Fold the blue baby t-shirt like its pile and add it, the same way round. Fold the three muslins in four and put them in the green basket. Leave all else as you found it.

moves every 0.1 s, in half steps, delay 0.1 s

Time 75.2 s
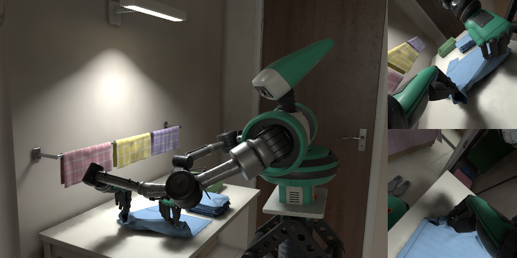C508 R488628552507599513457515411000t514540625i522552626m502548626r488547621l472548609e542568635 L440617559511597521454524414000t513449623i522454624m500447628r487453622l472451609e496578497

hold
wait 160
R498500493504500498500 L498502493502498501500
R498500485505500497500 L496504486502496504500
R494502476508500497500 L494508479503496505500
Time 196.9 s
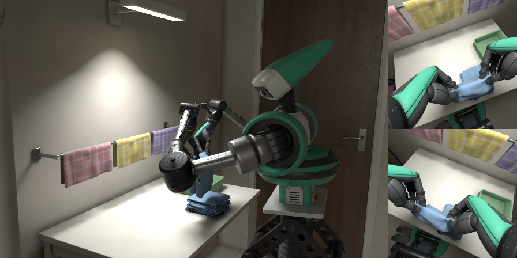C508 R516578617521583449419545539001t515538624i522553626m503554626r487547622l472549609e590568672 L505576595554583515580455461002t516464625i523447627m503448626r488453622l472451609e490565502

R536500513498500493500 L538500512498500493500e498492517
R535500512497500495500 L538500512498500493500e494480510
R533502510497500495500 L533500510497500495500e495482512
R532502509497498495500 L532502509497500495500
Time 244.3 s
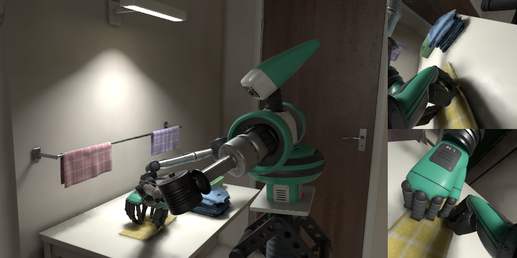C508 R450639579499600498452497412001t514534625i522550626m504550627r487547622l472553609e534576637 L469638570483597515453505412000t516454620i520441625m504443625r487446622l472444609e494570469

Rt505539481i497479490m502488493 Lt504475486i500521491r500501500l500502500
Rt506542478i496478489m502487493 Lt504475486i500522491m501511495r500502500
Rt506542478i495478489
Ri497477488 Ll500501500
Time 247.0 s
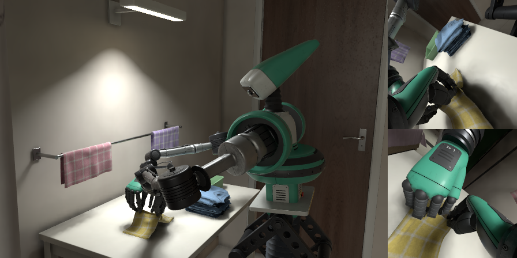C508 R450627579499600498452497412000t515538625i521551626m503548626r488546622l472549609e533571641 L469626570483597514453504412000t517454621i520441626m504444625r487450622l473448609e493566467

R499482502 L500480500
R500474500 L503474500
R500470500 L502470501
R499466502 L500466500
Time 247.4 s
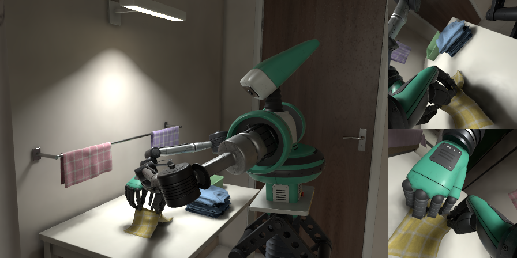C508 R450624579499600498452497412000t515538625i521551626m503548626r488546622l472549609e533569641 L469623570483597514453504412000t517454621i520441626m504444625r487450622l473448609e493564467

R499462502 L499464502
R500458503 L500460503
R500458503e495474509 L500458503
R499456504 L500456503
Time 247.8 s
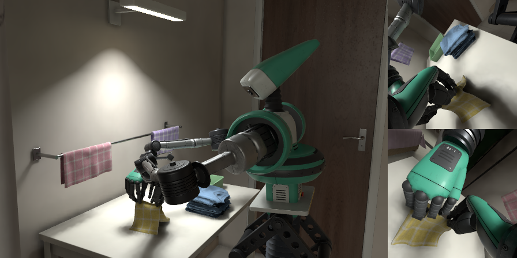C508 R450615580499600498452497412000t515538625i521551626m503548626r488546622l472549609e532565643 L469614571483597514453504412000t517454621i520441626m504444625r487450622l473448609e492561466

R498456506 L499456504
R494454510 L496454510
R491452516 L491454516
R489452525 L487454524
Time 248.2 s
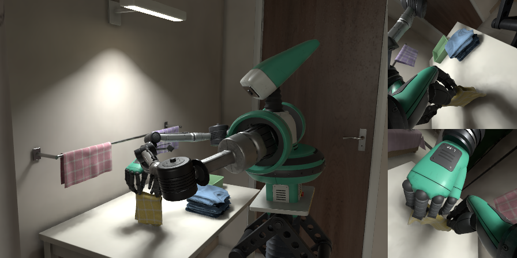C508 R449608581499600498452497412000t515538625i521551626m503548626r488546622l472549609e532562644 L468606572483597514452504412000t517454621i520441626m504444625r487450622l473448609e491560467

R486456531 L488458529
R488462532 L490462533
R491468532 L491468532e481488528
R495476533 L496474531
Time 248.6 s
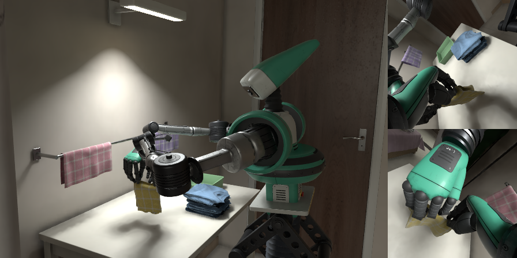C508 R447598587499600498452497412000t515538625i521551626m503548626r488546622l472549609e531557646 L465596578483598514452504412000t517454621i520441626m504444625r487450622l473448609e487558474

R498478533 L498476533
R502482534 L502482534
R504484535 L504484535
R505488534 L505488534
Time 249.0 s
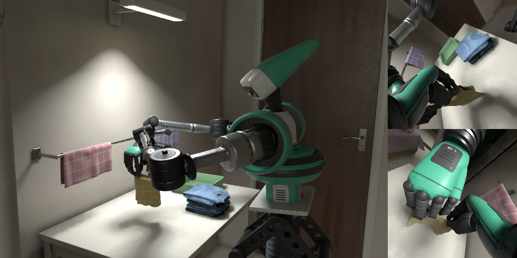C508 R446594593499600498452497412000t515538625i521551626m503548626r488546622l472549609e532556648 L465592584483598514452504412000t517454621i520441626m504444625r487450622l473448609e484557479

R505490531 L506490532
R505494528 L506494527
R504496522 L506496524
R504498514 L504498514
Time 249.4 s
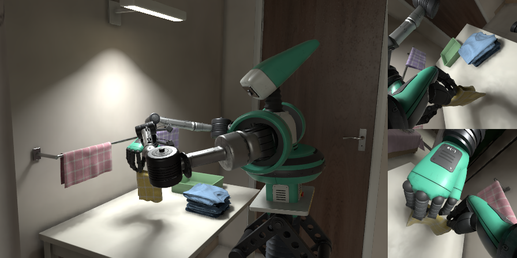C508 R447592601499600498452497412000t515538625i521551626m503548626r488546622l472549609e535556651 L466590591483598514452504412000t517454621i520441626m504444625r487450622l473448609e482557486

hold
hold
hold
hold
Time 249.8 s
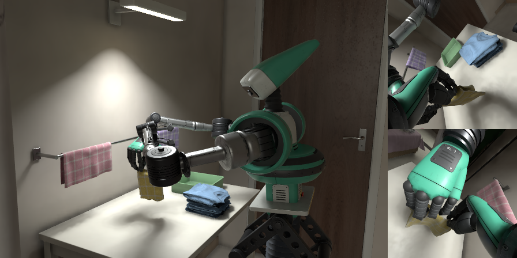C508 R448592602499600498452497412000t515538625i521551626m503548626r488546622l472549609e535556652 L467590592483598514452504412000t517454621i520441626m504444625r487450622l473448609e481557486

hold
hold
hold
hold
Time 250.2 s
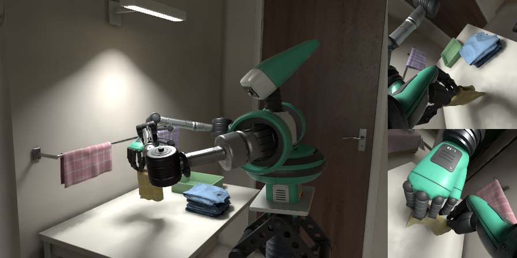C508 R448592602499600498452497412000t515538625i521551626m503548626r488546622l472549609e535556652 L467590593483597514452504412000t517454621i520441626m504444625r487450622l473448609e481557486

hold
hold
hold
hold
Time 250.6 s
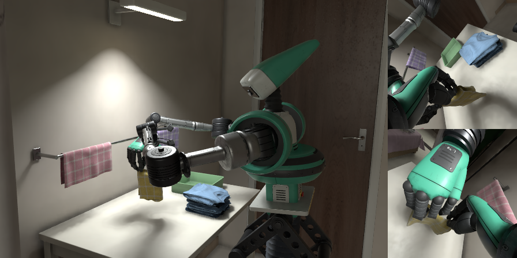C508 R448592602499600498452497412000t515538625i521551626m503548626r488546622l472549609e535556652 L467590592483597514452504412000t517454621i520441626m504444625r487450622l473448609e481557486

hold
hold
B500498500
B501488498
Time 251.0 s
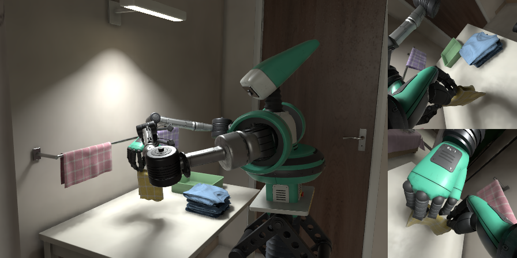C508 R448592602499600498452497412000t515538625i521551626m503548626r488546622l472549609e535556652 L467590592483597514452504412000t517454621i520441626m504444625r487450622l473448609e481557486

B503473495
L505498510500500500500 B504460492
B504455491
B503458492
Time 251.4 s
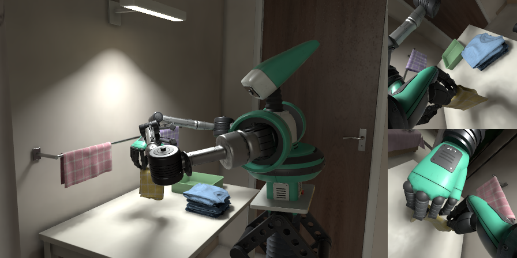C508 R451592611499600498451498413000t515538625i521551626m503548626r488547622l472549609e539555661 L470590602483597515451505413000t517454621i520441626m504444625r487450622l473448609e484557497

B502469494
B501486497
hold
hold
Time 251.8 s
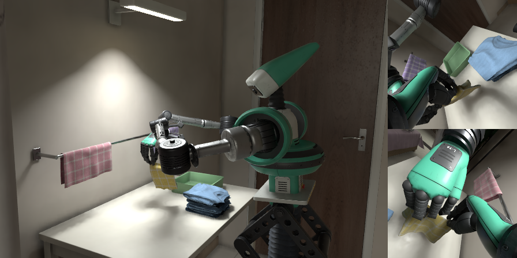C508 R457592628498600497449497414000t515538625i521551626m503548626r488546622l472549609e545556674 L476590619483597514450504414000t517454621i520441626m504444625r487450622l473448609e487557511

hold
hold
hold
hold
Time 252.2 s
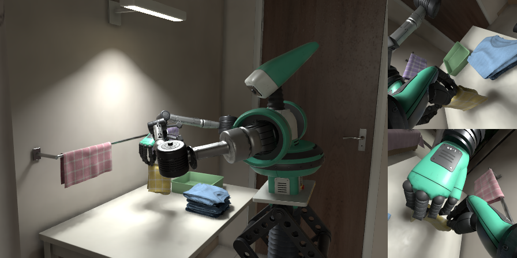C508 R457592627499600498449497414000t515538625i521551626m503548626r488546622l472549609e545555674 L475590618483597515450505414000t517454621i520441626m504444625r487450622l473448609e487557511

hold
hold
hold
hold
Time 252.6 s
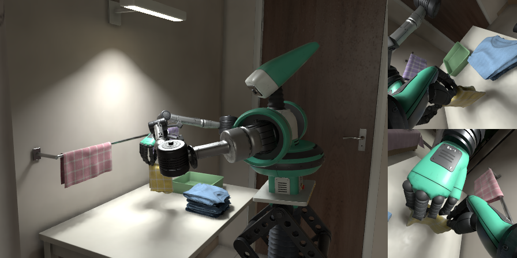C508 R456592627499600498449498414000t515538625i521551626m503548626r488546622l472549609e545556674 L475590617483597515450505414000t517454621i520441626m504444625r487450622l473448609e487557510

hold
hold
hold
hold
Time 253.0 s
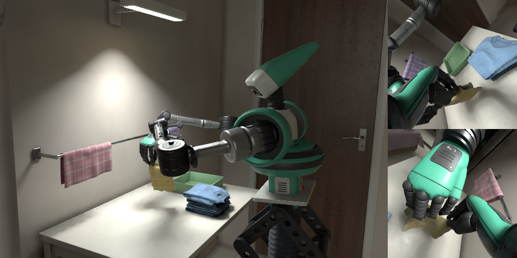C508 R457592627499600498449497414000t515538625i521551626m503548626r488546622l472549609e545556674 L475590617483597515450505414000t517454621i520441626m504444625r487450622l473448609e487557510

hold
hold
hold
hold
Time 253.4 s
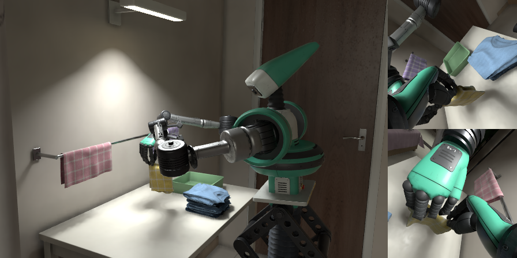C508 R457592627499600498449497414000t515538625i521551626m503548626r488546622l472549609e545556674 L475590617483597515450505414000t517454621i520441626m504444625r487450622l473448609e487557510

hold
hold
hold
hold
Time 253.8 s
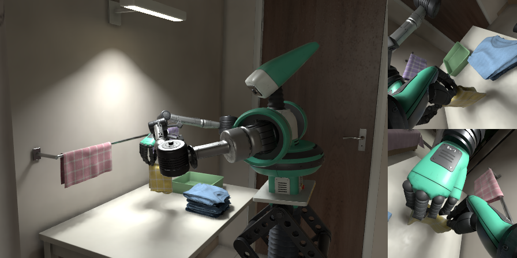C508 R457592627499600498449497414000t515538625i521551626m503548626r488546622l472549609e545556674 L475590617483597515450505414000t517454621i520441626m504444625r487450622l473448609e487557510

hold
hold
hold
hold
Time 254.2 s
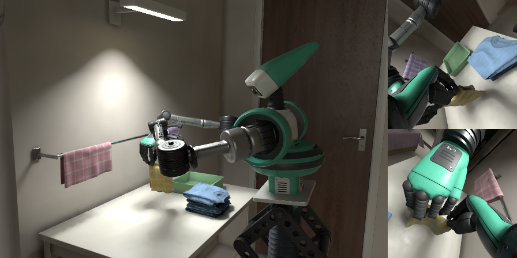C508 R457592627499600498449497414000t515538625i521551626m503548626r488546622l472549609e545556674 L475590617483597515450505414000t517454621i520441626m504444625r487450622l473448609e487557510

hold
hold
hold
R508498512 L508498512
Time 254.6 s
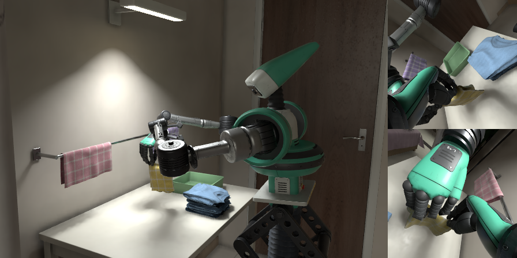C508 R457592627499600498449497414000t515538625i521551626m503548626r488546622l472549609e545556674 L475590617483597515450505414000t517454621i520441626m504444625r487450622l473448609e487557510

R513498525500498500500 L515498526
R518498534 L519496536500498500500
R520496538 L520496538
R521496540500498500500 L521496540500498500500
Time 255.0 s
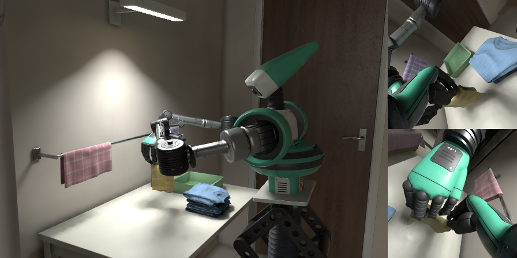C508 R459591631499600498450497413000t515538625i521551626m503548626r488546622l472549609e548556677 L477590622483597515450505413000t517454621i520441626m504444625r487450622l473448609e486557514

R521498540 L525498541500498500500
R524498542500498500500 L527498542
R526498544500498500500 L527498545500498500500
R529498546 L529498546
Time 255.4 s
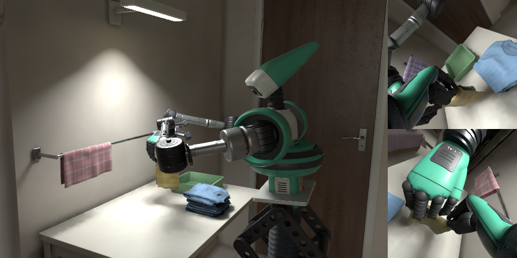C508 R463591639498600498451497413000t515538625i521551626m503548626r488546622l472549609e553557682 L482590630483598514451505413000t517454621i520441626m504444625r487450622l473448609e484557522

R529498549500498500500e530496526 L532498549502498501500e496492541
R529498549 L533498550
R532500549 L533498550
R534502549 L536500550
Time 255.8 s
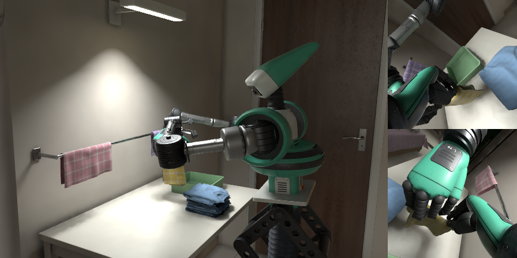C508 R470591651498600498452497412000t515538625i521551626m503548626r488546622l472549609e561557689 L489589641483597514452504412000t517454621i520441626m504444625r487450622l473448609e484556533

R535502552 L536502550
R537506551 L539506550
R540508551 L542508550
R542512550 L543510548e509498548
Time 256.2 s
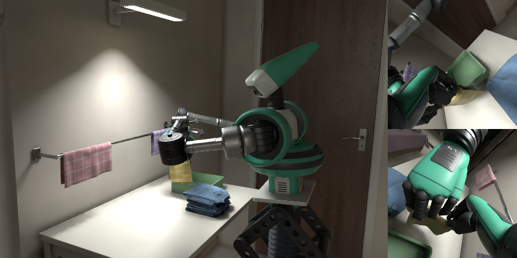C508 R477591660498600498452497412000t515538625i521551626m503548626r488546622l472549609e567558693 L496590651483597514452504412000t517454621i520441626m504444625r487450622l473448609e485556541

R540516545 L543514545e509498545
R538520541e538500517 L538518541e510502540
R535522536 L538524536
R531526532 L533528532
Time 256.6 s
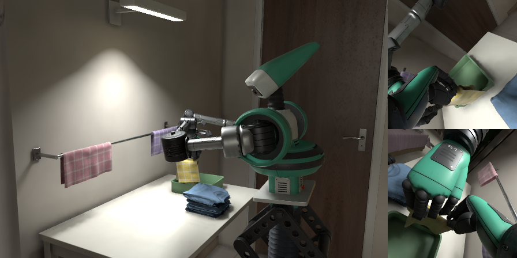C508 R486595669498600498452497412000t515538624i521551626m503548626r488546622l472549609e577559697 L505593660483598514452504412000t517454621i520441626m504444625r487450622l473448609e487556551

R529536528 L531536525
R520540520 L523540520m501511494
R512542513 L514542512
R506542508 L509544508
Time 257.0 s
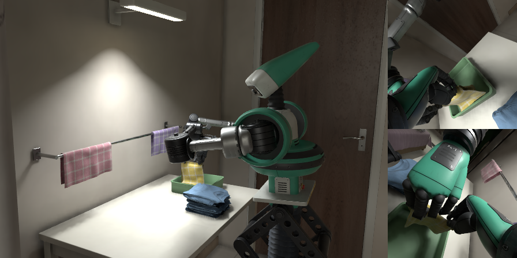C508 R492603675498600498452497412000t515538624i521551626m503548626r488546622l472549609e584562699 L511601666483597514452504412000t517454621i520441626m505444625r487450622l473448609e490560557

R503544508 L506544505t503472484
R506542511 L508542509
R510536516 L511538515501500498500
R513532527 L516534524
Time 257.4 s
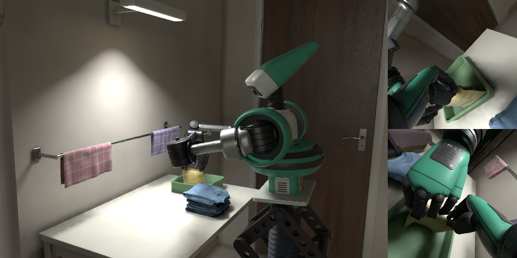C508 R493612677498600498452497412000t515538624i521551626m503548626r488546622l472549609e585564699 L512610668483597514452505412000t517454621i521441626m505444625r487450622l473448609e492565559

R518530534 L518532531504500498500
R518528537 L521530534i499524489e518512529
R517526536e510498504 L521530534504500498500e519510530
R518528534 L519528533
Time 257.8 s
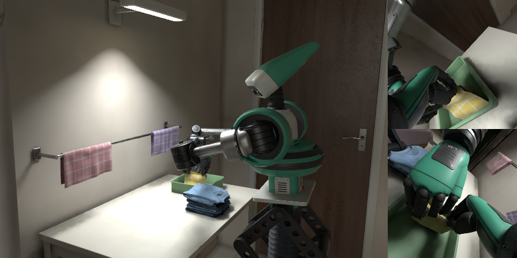C508 R497618684498600497452497412000t515538624i521551626m503548626r488546622l472549609e588565699 L516617675484597516453507412000t517454621i521441626m505444625r487450622l473448609e496567565

R516526533 L519528530m500512494
R516528530 L519528530503500500500
R515526529 L519528530
R515524529 L517526526501500498500
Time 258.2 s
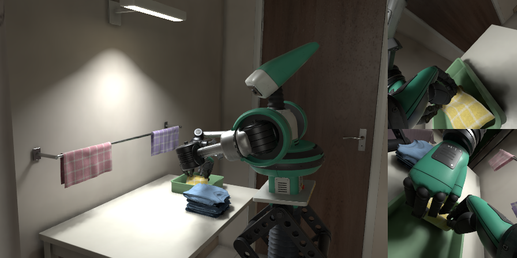C508 R500623690498600497452497412000t515538624i521551626m503548626r488546622l472549609e590566699 L519622681484597517453508412000t517454621i521441626m505444625r487450622l473448609e500569570

R513524527 L516524524
R510520525 L514522523503500500500
R510518522 L514520520
R510516519 L514518517501502498500
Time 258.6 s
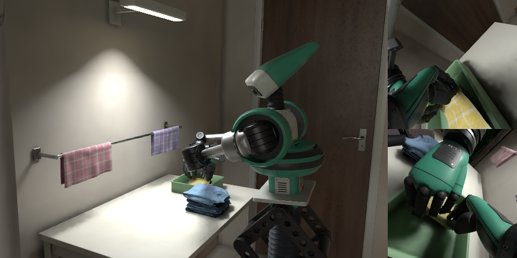C508 R503628696499600497452497412000t515538624i521551626m503548626r488546622l472549609e591567699 L522627687485597518453509412000t517454621i521441626m505444625r487450622l473448609e505572575

R508516518 L512518516501502498500
R507514517 L511516515
R505512515 L509514514501500498500
R505510512 L509512514
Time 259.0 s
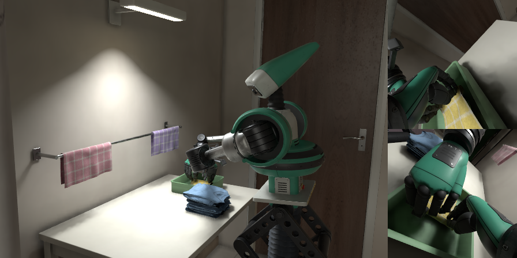C508 R506632700499600497452497412000t515538624i521551626m503548626r488546622l472549609e591568699 L524630690485597519452510413000t517454621i521441626m505444626r487450622l473448609e509573579

R505508512 L509510511501500498500
R504508511 L508510509
R503506508 L506508508503500500500
L506504505
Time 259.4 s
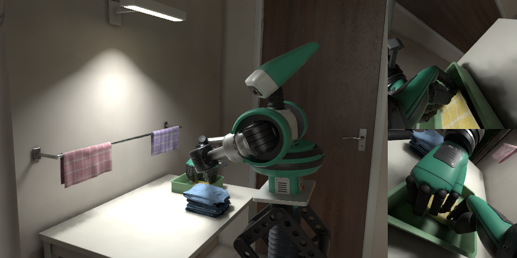C508 R507635703499600497452497412000t515538624i521551626m503548626r488546622l472549609e591569698 L526633693486597520453511413000t517454621i521441626m505444626r487450622l473448609e513574581

R499500502 L503502500
hold
hold
Rt505538479m503488493r500501500 Lm500512494
R497500497501500498500t504528486i498484492m502495495r500505500l499504501 L501502498t501482491i499518493m499507496r500497500l499497500
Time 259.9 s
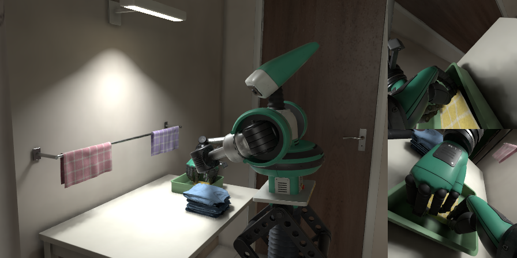C508 R507635703499600498452497412000t515538624i521551626m503548626r488547622l472549609e591569698 L526633694486597521453512413000t517454621i521441626m505444626r487450622l473448609e513574581

R498500499504500498500t501508496i500500498m501506498r499513501l499511501 Lt499501499i500505497m499499498r500492500l499493500
Rt500493500i499512501m501514500r500515500l500516500 L501502498501500498500t498514503i500497499m499493500r500487500l500489500
R499498502503498500500t499490501i499512500m501513500 L502500501t498517503i500495499m500492500l500492500
R500498503504500498500t499488501i498511499m501510500r500506499 L500498503501500498500t498516503i500493501m500494501r500493500l500493500
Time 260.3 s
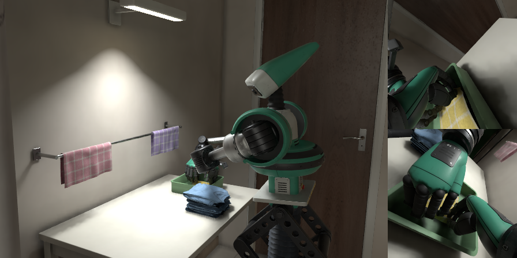C508 R507635703499600499452499412006t515537623i522558626m503558625r487560622l472562610e591569698 L526634694487597521453513413006t516461623i521441625m504440625r487440622l472439609e514575581

R502496504505500497500t500494501i499504499m500504500r500503500l501503500 L502496504503500497500t499506501i500497500l500496500
R503492505505500497500t500499500i500500499 L503494505504500498500
R505488504i501499500m500499500 L503490505t500498500
R503484503501500498500 L503484503503500500500
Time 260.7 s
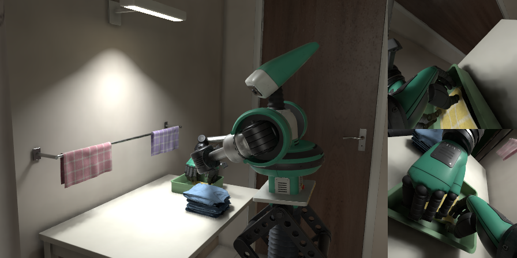C508 R508634704501600503453503412020t515529625i521564625m504565625r487564622l473566609e591568699 L527633695488596523453515413020t515471625i521436625m504436625r487435622l472434609e514575582

R502474501 L502474501
R501464498 L500464500501500498500
R503458497 L500458497
R500456494e508480507 L498456493e478478492
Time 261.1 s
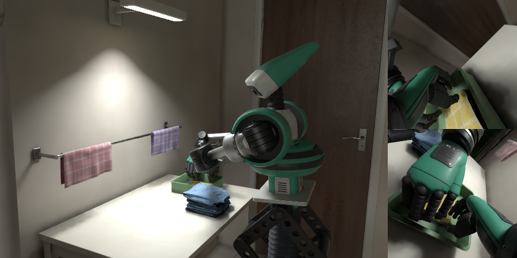C508 R508628705502600503453504412019t515530624i521564625m504564625r487564622l473566609e592566699 L527627695488596524453516413019t515470625i521436625m504436625r487435622l472434609e512574581

R498454487499500502500e508480507 L499454489e474474490
R497456482496500502500e506484505 L496456483497500500500
R498472487 L498472487
L498490496499500502500
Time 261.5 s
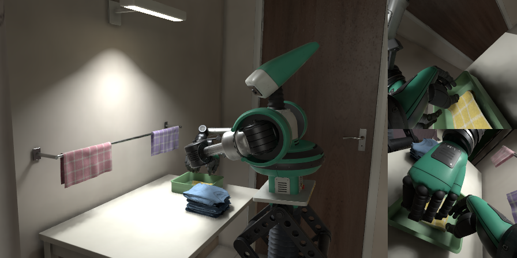C508 R508619702501600502453502412019t515530624i521564625m504564625r487564622l473566609e594563701 L527618693488596524453515413019t515470625i521436625m504436625r487435622l472434609e507569579

L500500500
R500500500
Rt500497500i500503500m500503500r500503500l500503500 L500498497t500503500i500497501m500497500r500498500l500497500
R503492500502504501500t500491500i500508500m500509500r500509500l500509500 L498492493500496500500t500509500i500492501m500492500r500492500l500491500
